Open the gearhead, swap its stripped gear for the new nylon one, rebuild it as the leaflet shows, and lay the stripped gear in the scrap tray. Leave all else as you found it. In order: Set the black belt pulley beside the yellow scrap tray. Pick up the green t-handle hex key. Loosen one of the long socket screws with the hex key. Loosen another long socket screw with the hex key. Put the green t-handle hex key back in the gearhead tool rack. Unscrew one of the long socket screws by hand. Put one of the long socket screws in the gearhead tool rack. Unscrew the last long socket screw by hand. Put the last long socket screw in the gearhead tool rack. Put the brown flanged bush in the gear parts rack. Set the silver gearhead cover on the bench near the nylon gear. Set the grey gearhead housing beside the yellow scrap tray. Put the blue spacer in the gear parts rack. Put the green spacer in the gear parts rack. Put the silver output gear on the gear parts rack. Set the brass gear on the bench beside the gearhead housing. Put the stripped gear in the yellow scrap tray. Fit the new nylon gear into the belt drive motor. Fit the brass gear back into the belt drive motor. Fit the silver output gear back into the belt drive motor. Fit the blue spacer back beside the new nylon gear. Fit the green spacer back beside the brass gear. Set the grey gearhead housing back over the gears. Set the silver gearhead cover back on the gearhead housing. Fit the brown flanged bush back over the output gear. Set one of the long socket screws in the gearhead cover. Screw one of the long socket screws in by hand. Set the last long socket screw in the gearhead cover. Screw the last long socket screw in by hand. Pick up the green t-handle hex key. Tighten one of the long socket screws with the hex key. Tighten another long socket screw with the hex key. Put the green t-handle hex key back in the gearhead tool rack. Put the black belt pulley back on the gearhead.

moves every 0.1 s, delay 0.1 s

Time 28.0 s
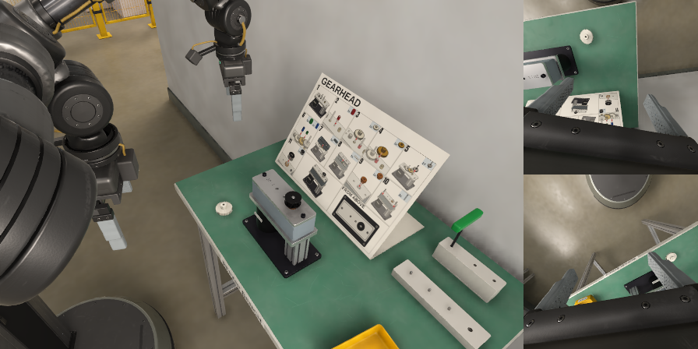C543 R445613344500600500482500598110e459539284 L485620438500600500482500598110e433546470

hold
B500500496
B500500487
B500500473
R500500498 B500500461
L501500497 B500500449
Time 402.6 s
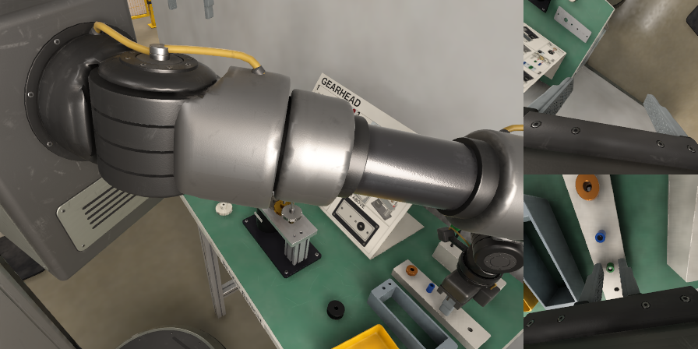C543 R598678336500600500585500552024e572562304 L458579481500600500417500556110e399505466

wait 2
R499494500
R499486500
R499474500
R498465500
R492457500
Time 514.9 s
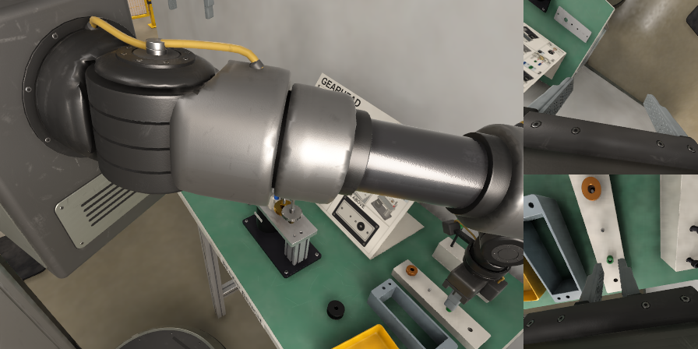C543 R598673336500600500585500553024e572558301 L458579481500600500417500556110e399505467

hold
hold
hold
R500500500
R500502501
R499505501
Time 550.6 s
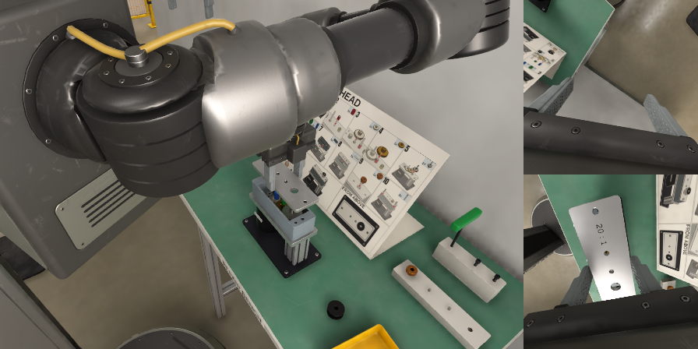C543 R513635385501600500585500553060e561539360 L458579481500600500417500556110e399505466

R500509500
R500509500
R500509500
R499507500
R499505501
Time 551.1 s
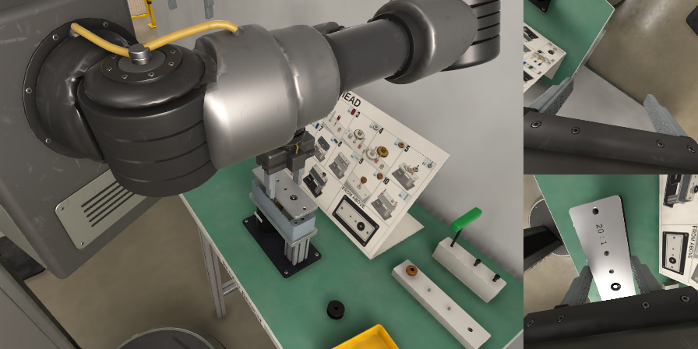C543 R513640385501600500585499553060e560544360 L458579481500600500417500556110e399505466

R500505500
R500505500
R500504500
R500503500
hold
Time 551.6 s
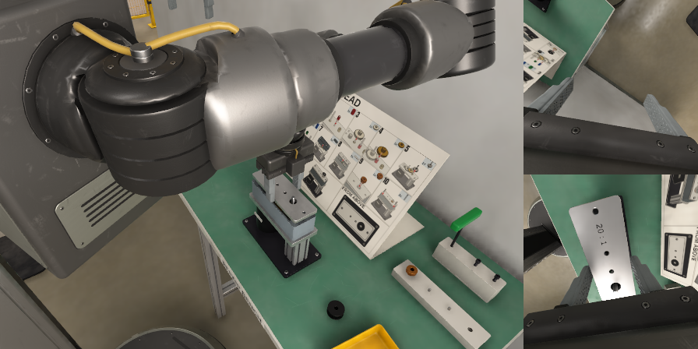C543 R513643386501600500585500553060e560546361 L458579481500600500417500556110e399505466

hold
hold
hold
R499500500
R499501500500500501500
R499501500
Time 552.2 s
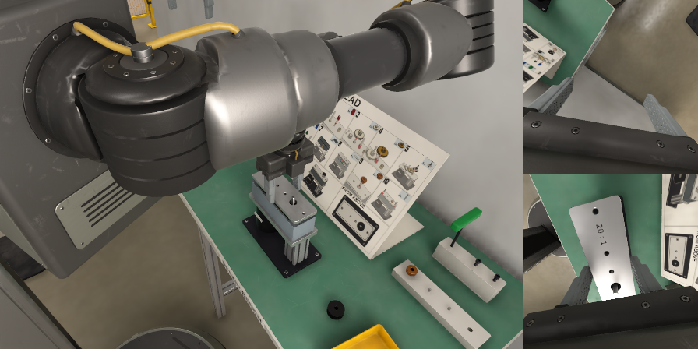C543 R513644386501600500585500553060e560547361 L458579481500600500417500556110e399505466

R499501499
R499501499
R499501499
R500501500
R500501500
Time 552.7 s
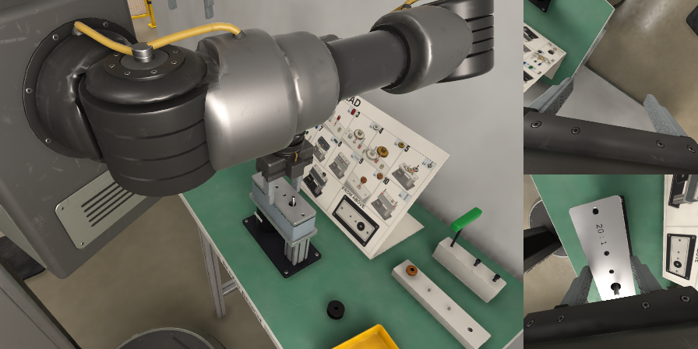C543 R513645385500600500585500553060e560548360 L458579481500600500417500556110e399505466

R500501500
R500501499
R500501500
R500501500
R500501500
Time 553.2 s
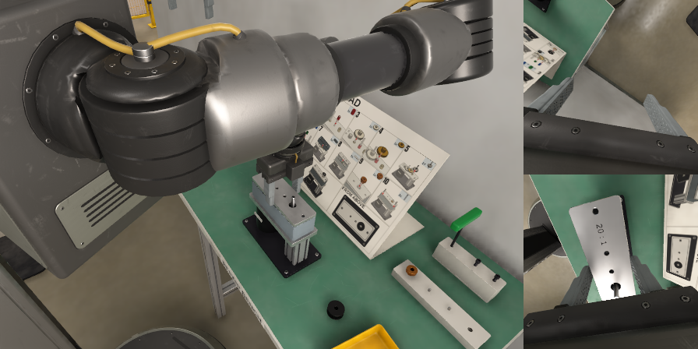C543 R513646386500600500585500553060e560548360 L458579481500600500417500556110e399505466

R500501500
R500501500
R499502500
R500499500
hold
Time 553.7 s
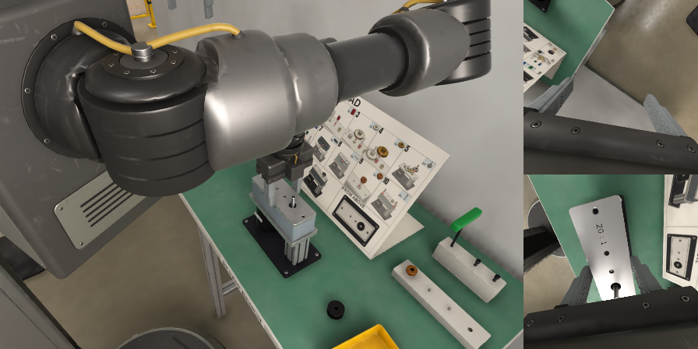C543 R513646386501600500585499552060e560549360 L458579481500600500417500556110e399505466

hold
hold
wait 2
R500500500500500500514
R499500500500500500512
hold
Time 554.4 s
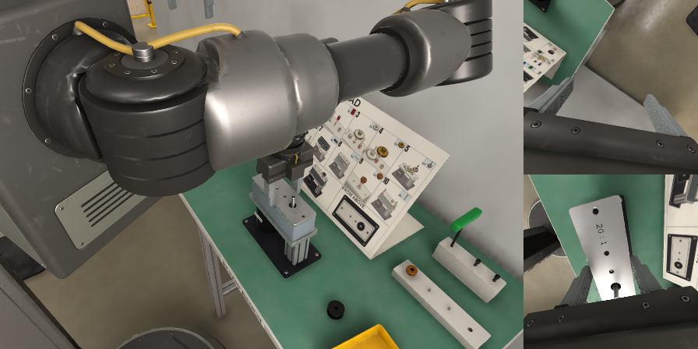C543 R513646386500600500585500553065e560549360 L458579481500600500417500556110e399505466

hold
hold
hold
R500495500
R500490500
R500484500
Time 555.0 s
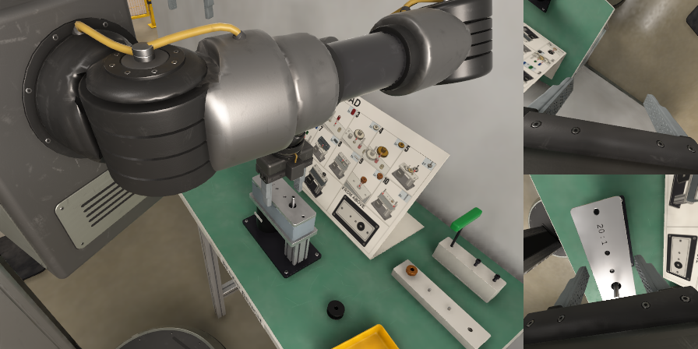C543 R513645386500600500585500553072e560548360 L458579481500600500417500556110e399505466

R500480500
R501474500
R503472498500499500464
R511477495
R519486492500498500500
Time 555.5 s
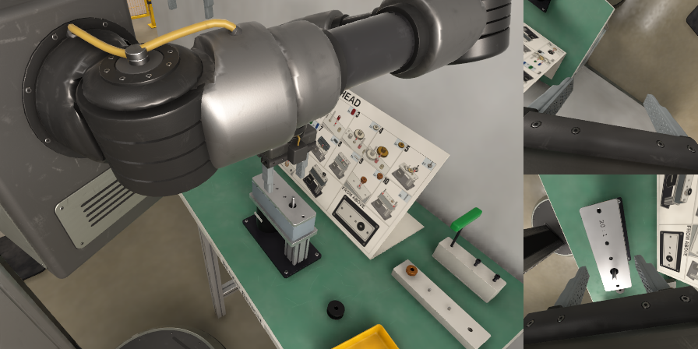C543 R514634385500600500585500553071e561540359 L458579481500600500417500556110e399505466

R529495488500497500500
R536501485500496500500
R544504482500496500500e517500455
R549505480500495500500e516500450
R551505480500495500500e514501449
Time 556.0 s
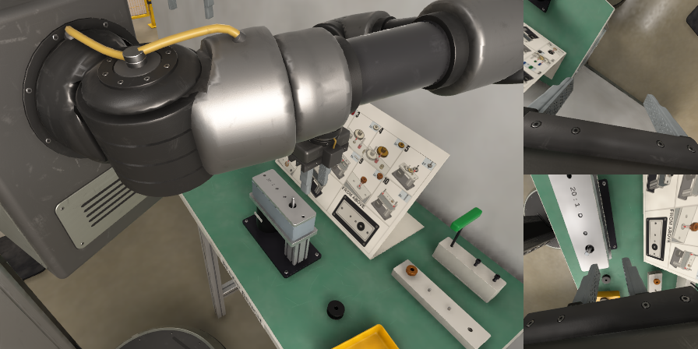C543 R531632378500600500582500558036e568537342 L458579481500600500417500556110e399505467

R551504480500495500500
R551504479500495499500
R551504479500495499500
R550505480500495499500
R549506481500495500500
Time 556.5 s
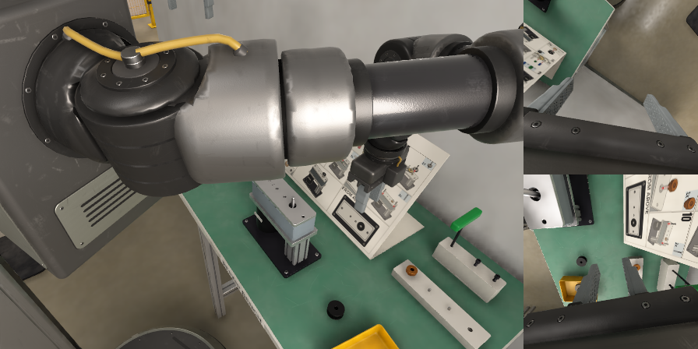C543 R556635368500600500576500565036e573539318 L458579481500600500417500556110e399505467

R548506481500495500500e500501475
R547507481500495499500
R545512482500495499500
R539521484500496499500
R529532490500497500500
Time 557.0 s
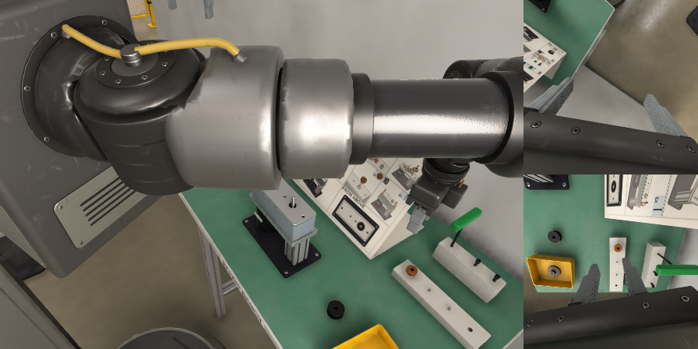C543 R579639358500600500570500571036e573540306 L458579481500600500417500556110e399505467

R518540495500498500500
R508543499
R500541502
R497539503
R496537503
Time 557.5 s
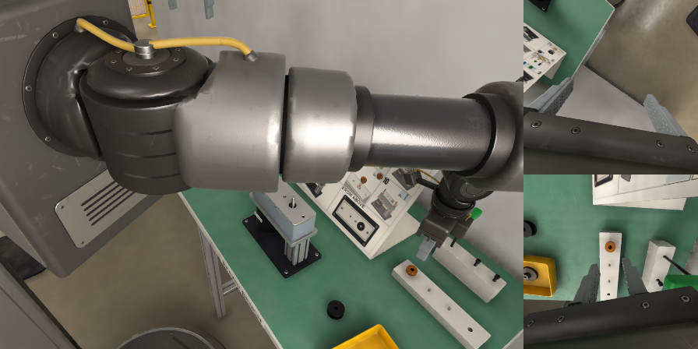C543 R586659357499600500568501573036e574550310 L458579481500600500417500556110e399505467

R498529502
R499520501
R500513500
R500508499
R499506499
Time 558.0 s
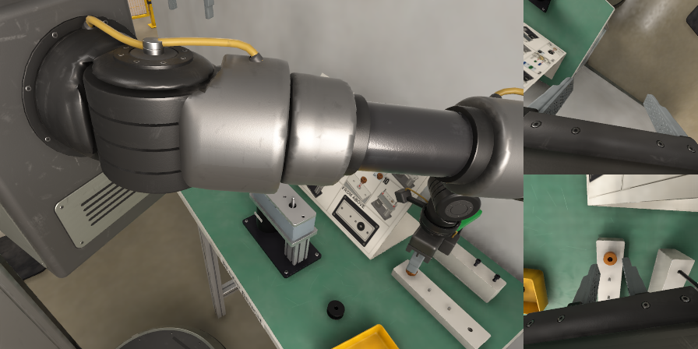C543 R585671357500600500569500573036e573558315 L458579481500600500417500556110e399505467

R500505499
hold
R500501500
hold
hold
R499501500e500498503
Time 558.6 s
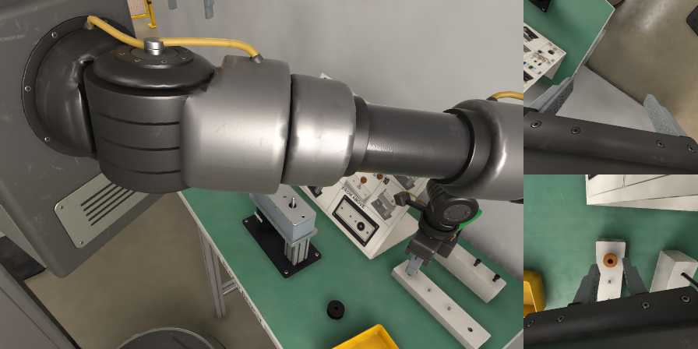C543 R585672357500600500569500573036e572559315 L458579481500600500417500556110e399505467

R499504500
R500505501
R500506500
R499506500
R499506500500499499500
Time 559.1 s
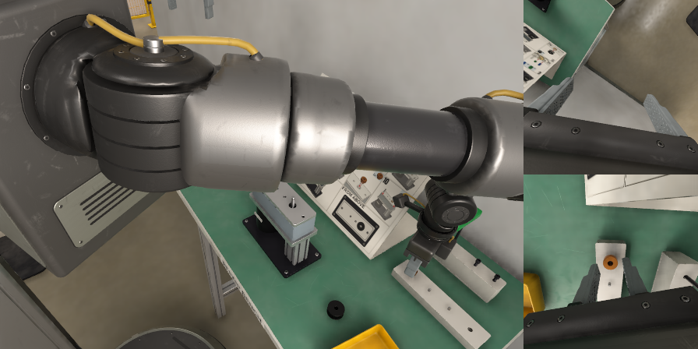C543 R585674357500600500569500573036e572559317 L458579481500600500417500556110e399504467

R500506501
R500505500
R500504500
R499503500
R499502500
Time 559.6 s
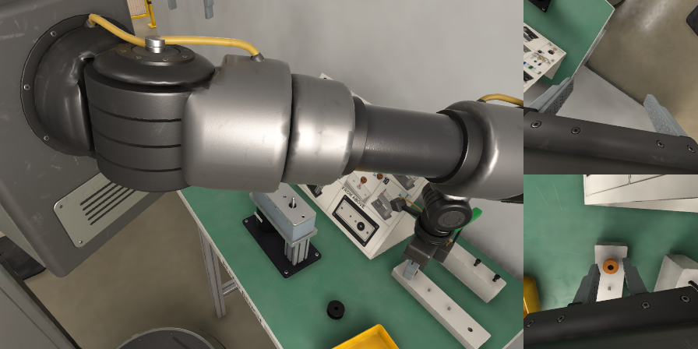C543 R585677357500600500568500573036e572561318 L458579481500600500417500556110e399504467

hold
hold
R500500500500500500464
hold
hold
hold
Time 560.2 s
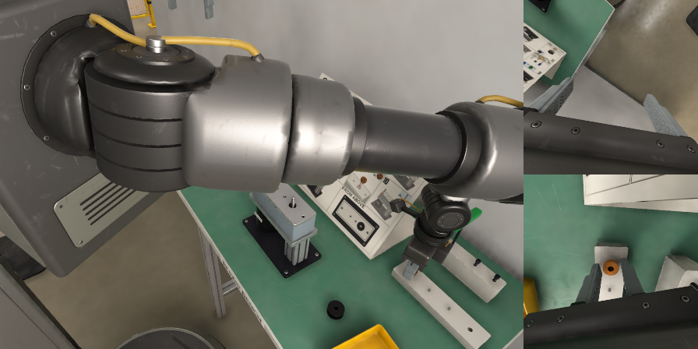C543 R585678357500600500568500573024e572562318 L458579481500600500417500556110e399504467

hold
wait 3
R500496500
R500491500
R500487500
R500485500
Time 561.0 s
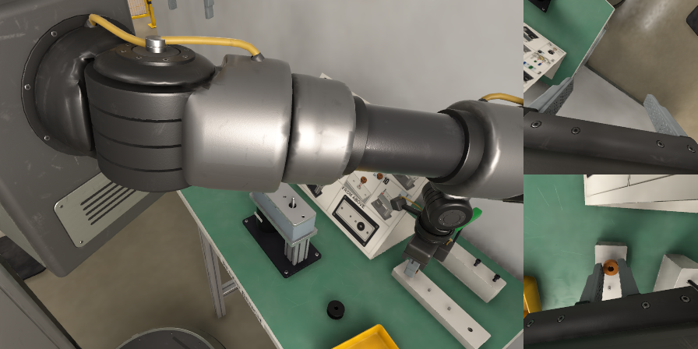C543 R585676357500600500568500573023e572561317 L458579481500600500417500556110e399504467

R500477500
R500467499
R501455499
R501449499
R498449500
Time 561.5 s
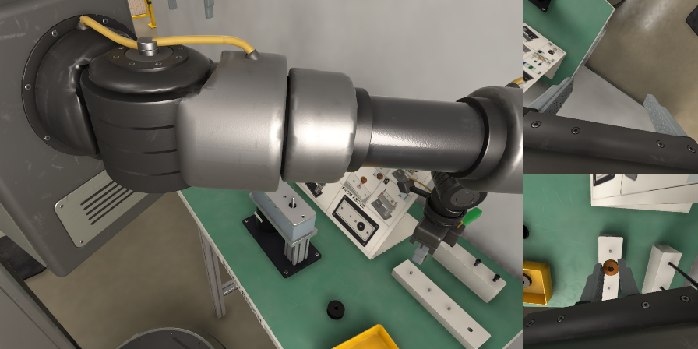C543 R585660357501600500568499573023e573553312 L458579481500600500417500556110e399504467

R493453501499501501500
R483460504499502501500
R474467507499503500500e500483497
R466475510500504500500e500486502
R460481512500505500500e500490508
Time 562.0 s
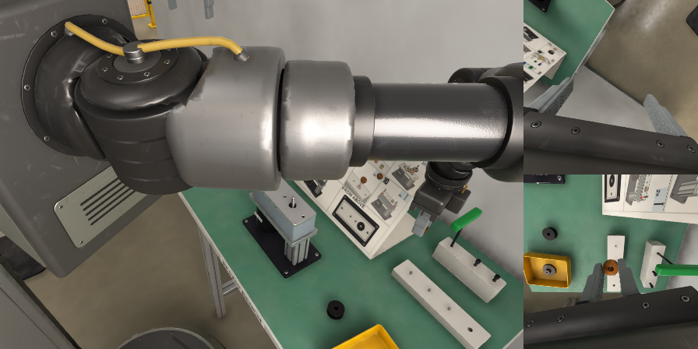C543 R578640359501600500570499571023e573542305 L458579481500600500417500556110e399504467

R454487514500505501500e500494515
R450490516500505501500e500495522
R448490517500506501500
R448490517500506500500
R449489516499505500500
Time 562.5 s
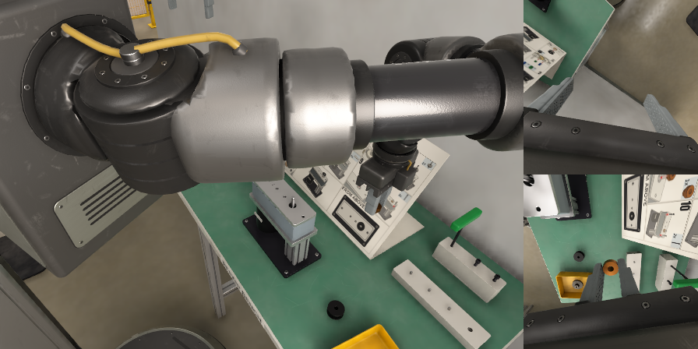C543 R554633367500600501577499564023e573538314 L458579481500600500417500556110e399504467

R448488516500505501500
R448488515500506501500e491490545
R449489513500506500500e488488548
R454489512500505500500
R460492511500504501500
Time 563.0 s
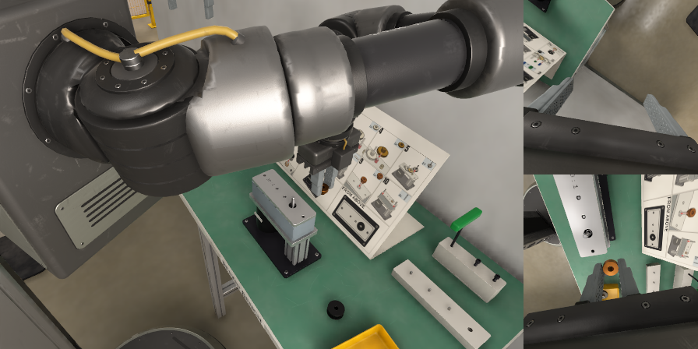C543 R529628374501600500582499557023e570534335 L458579481500600500417500556110e399505466

R469498509500504501500
R479507506
R489514504
R497517501
R500514499
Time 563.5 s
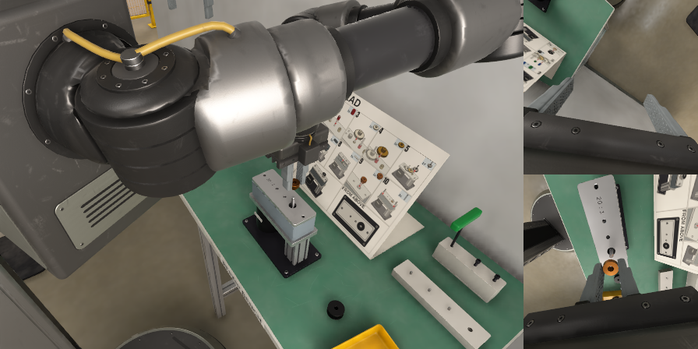C543 R517630378500600500585500553023e565535350 L458579481500600500417500556110e399505466

R500509499
R499506500
R499504500
R500504500
R500504500
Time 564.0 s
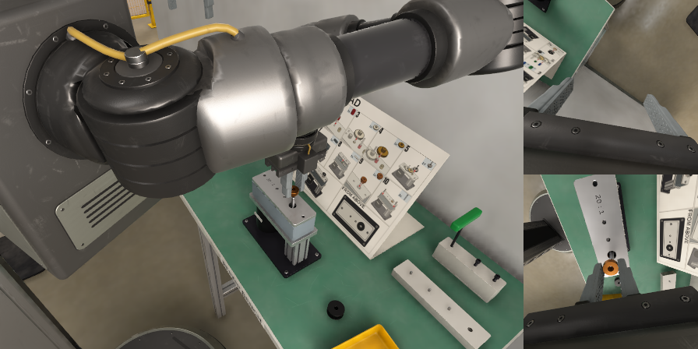C543 R517634378500600500585500553023e565539351 L458579481500600500417500556110e399505466

hold
hold
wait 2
R500500500
R501501500500501500500
hold
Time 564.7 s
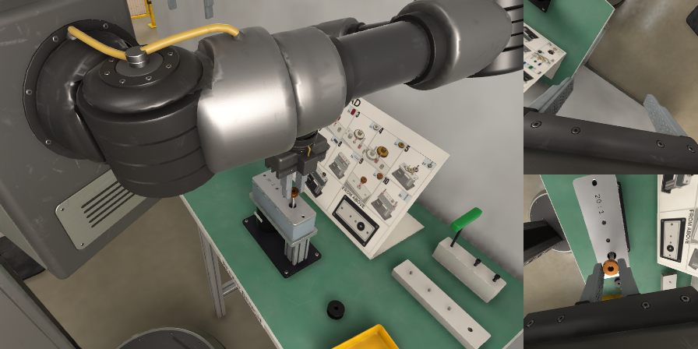C543 R517635378500600500585500553023e565540351 L458579481500600500417500556110e399505466

R500502500
R500502500
R499502500
R499502501
R500502501
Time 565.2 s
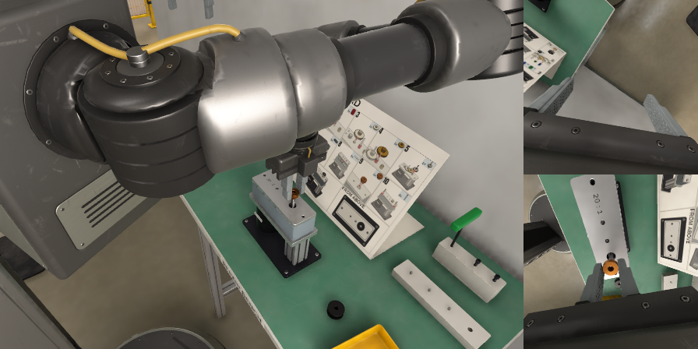C543 R518636378500600500585500553023e565541351 L458579481500600500417500556110e399505466

R500502500
R500503500
R500503500
R500503500
R500503500
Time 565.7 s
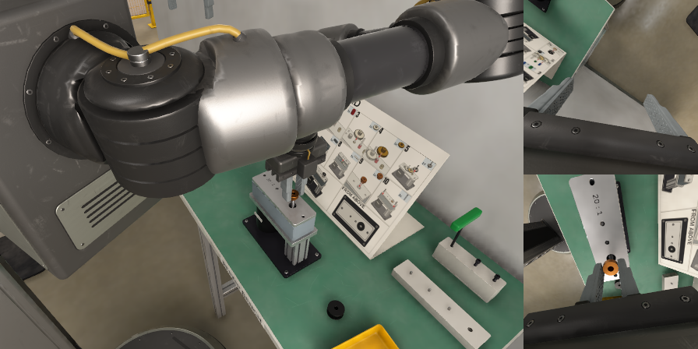C543 R518637378500600500585500553023e565542351 L458579481500600500417500556110e399505466

R500504500
R500505500
R500505500
R500505500
R500505499
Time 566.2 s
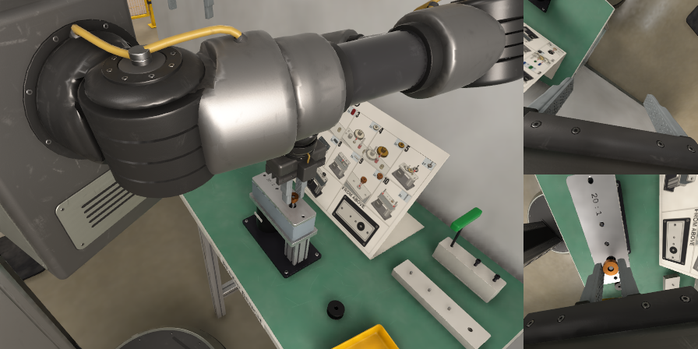C543 R518640378500600500585500553023e565544351 L458579481500600500417500556110e399505466

R499505499
R499505499
hold
R500501500
hold
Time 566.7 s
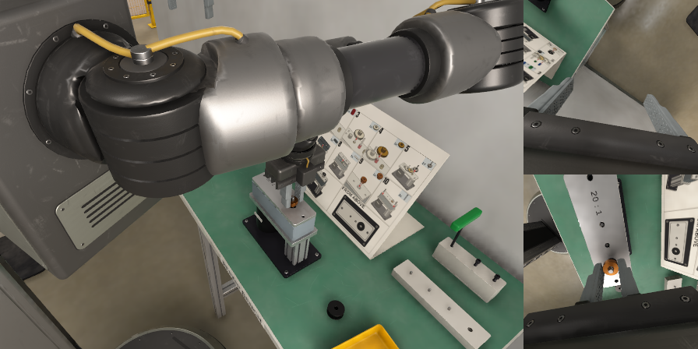C543 R517642378500600500585500553023e565546351 L458579481500600500417500556110e399505466

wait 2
R500500500
R501501500e500497503
Re499497503
R500500500499500500500
R500500500
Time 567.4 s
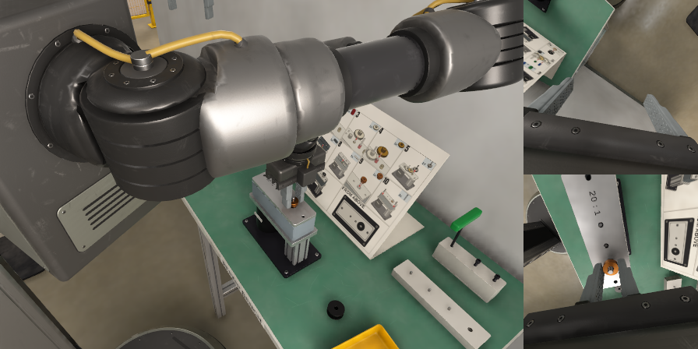C543 R518643378500600500585500553023e565546352 L458579481500600500417500556110e399505466

R500501500
R500502500
R500503500
hold
R500502500
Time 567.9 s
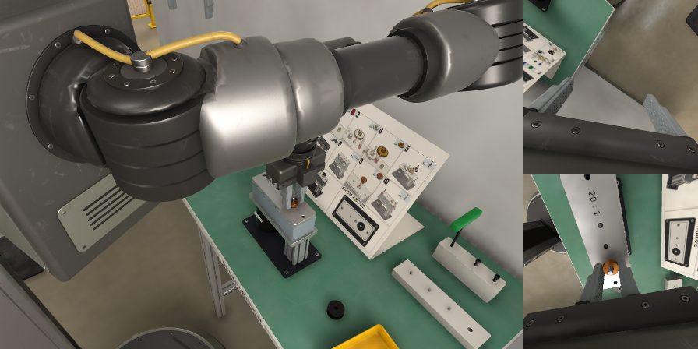C543 R518643378500600499585500552023e565546352 L458579481500600500417500556110e399505466

R500502500
R500502500
R500502500
R500502500
R500503499
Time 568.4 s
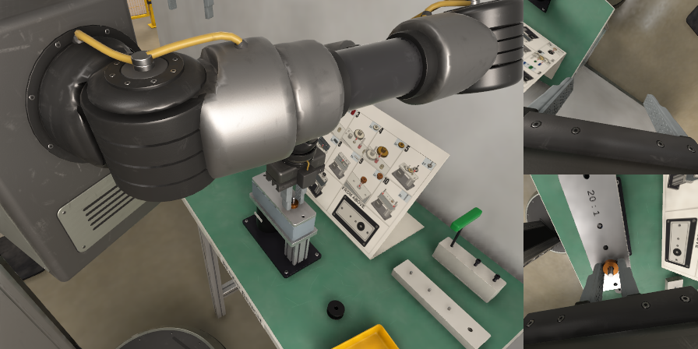C543 R518644378500600499585500553023e565547352 L458579481500600500417500556110e399505466

R500503500
R500500500
hold
hold
hold
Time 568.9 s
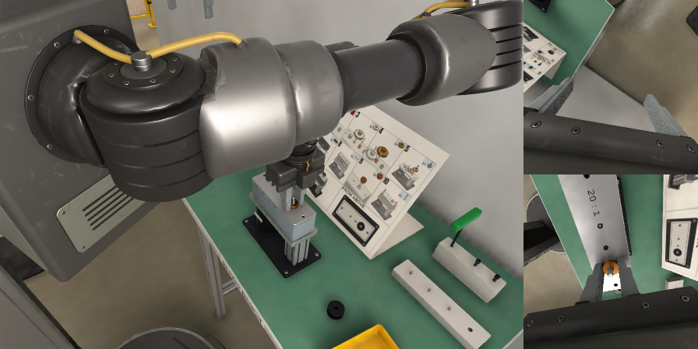C543 R518645378500600499585500553023e565547352 L458579481500600500417500556110e399505466

hold
hold
R500500499500500500515
R500500499500500500511
hold
hold
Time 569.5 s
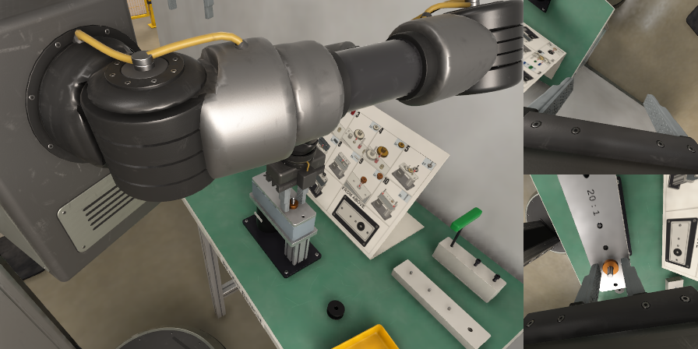C543 R518645378500600499585500553037e565547352 L458579481500600500417500556110e399505466

hold
hold
R500494500
R500487500
R500479500
R500475500
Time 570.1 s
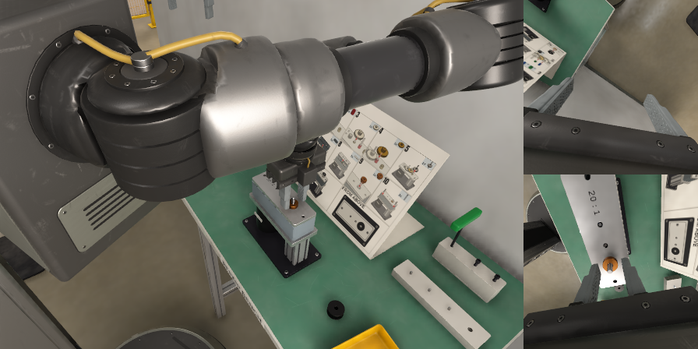C543 R518641378500600500585500553034e565546352 L458579481500600500417500556110e399505466

R503474499
R507477497501500500484
R516485493
R525494489500500500500
R538499483
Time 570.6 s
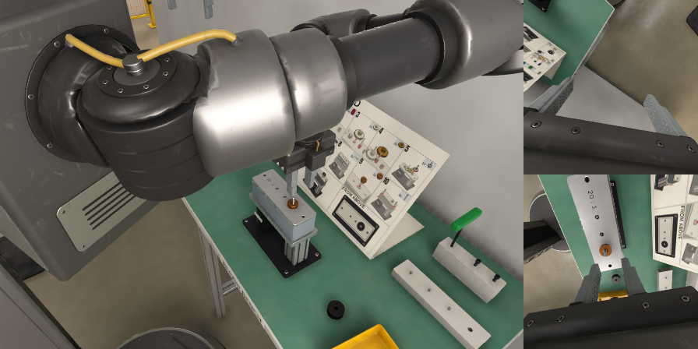C543 R522631376500600501585500553026e567537346 L458579481500600500417500556110e399505466

R547501479e514499447
R552501477
R553500477
R552500478
R552500480
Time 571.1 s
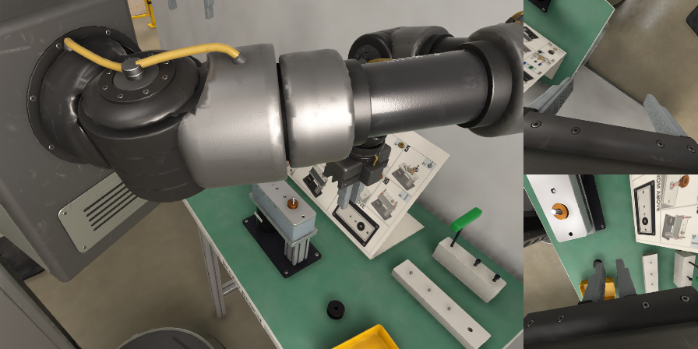C543 R546631366500600500585500553018e573537320 L458579481500600500417500556110e399505466

R552500480
R553501479e498501466
R553501478
R553500478
R552500477
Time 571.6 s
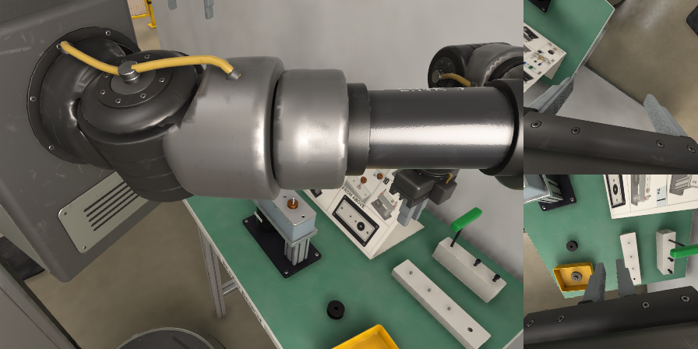C543 R572632355500600500585500553018e573539300 L458579481500600500417500556110e399506466

R551500478
R550502484
R547504492
R545508501e503499522
R543510509
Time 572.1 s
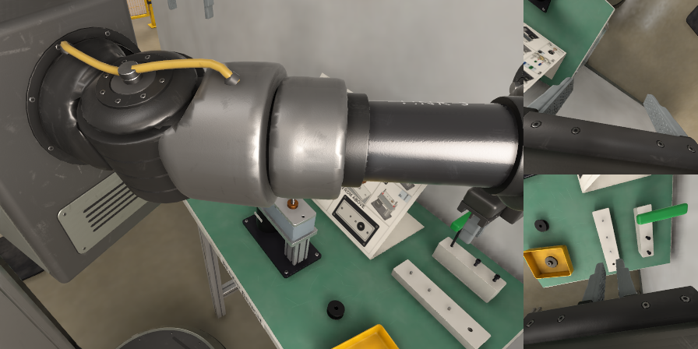C543 R597633347499600500585500553018e572541295 L458579481500600500417500556110e399505466

R541512516
R536514521
R531520521
R525526519
R517533513
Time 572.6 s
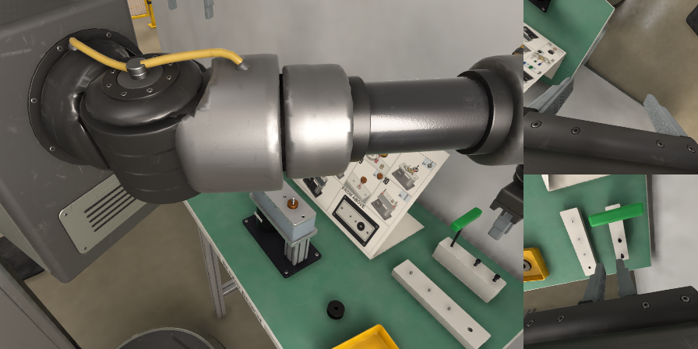C543 R616640354500600500585500553018e574544315 L458579481500600500417500556110e399506466

R509536509
R502537504
R499535502
R499531501
R499525501
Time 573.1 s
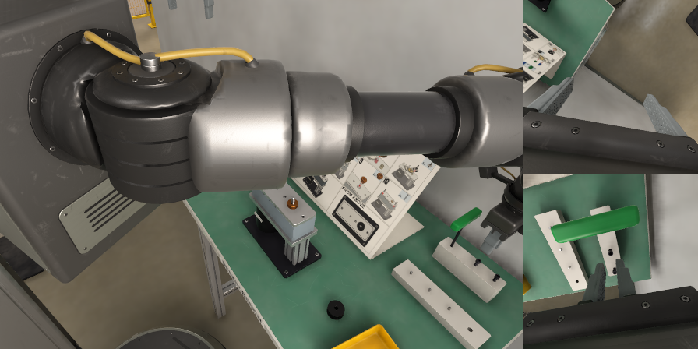C543 R619657357500600500585500553018e572556327 L458579481500600500417500556110e399506466

R499516501
R499510501
R500506500
R500505500
R500503500
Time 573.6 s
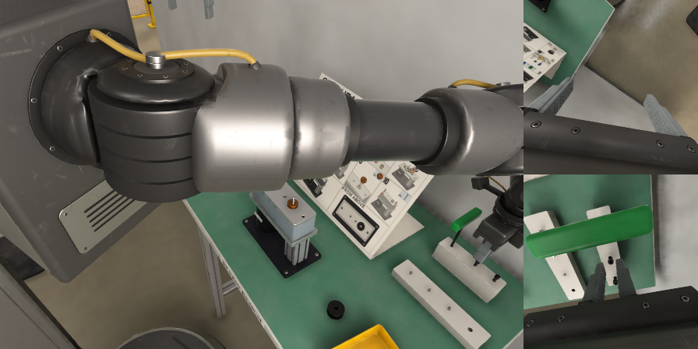C543 R619664357500600500585500553018e570563331 L458579481500600500417500556110e399506466

hold
hold
hold
R500501500
R500503500
R499505499
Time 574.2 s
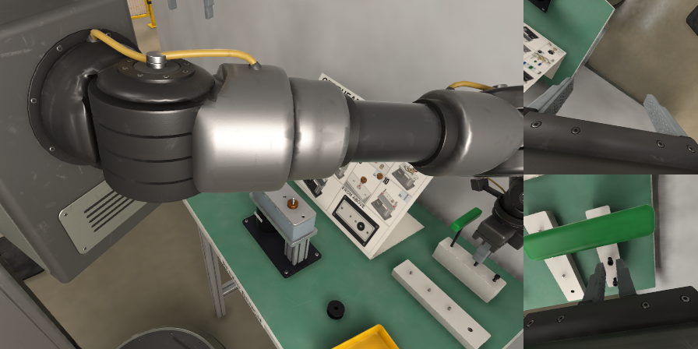C543 R619665357500600500585500553018e570564331 L458579481500600500417500556110e399506466

R499506499
R500506499
R500505500
R500504500
R500504500
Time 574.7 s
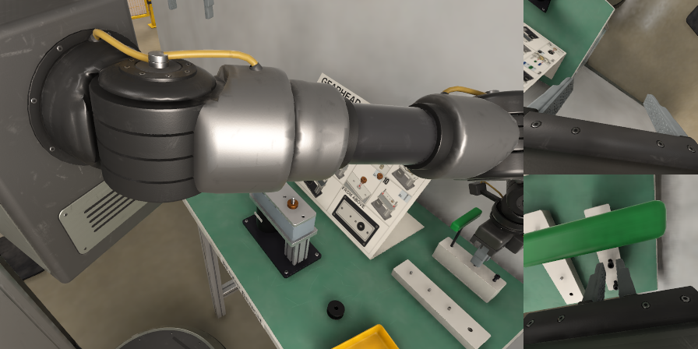C543 R619668357500600500585500553018e570566332 L458579481500600500417500556110e399506466

R501503500
R501502500
hold
hold
hold
R499500500500500500495
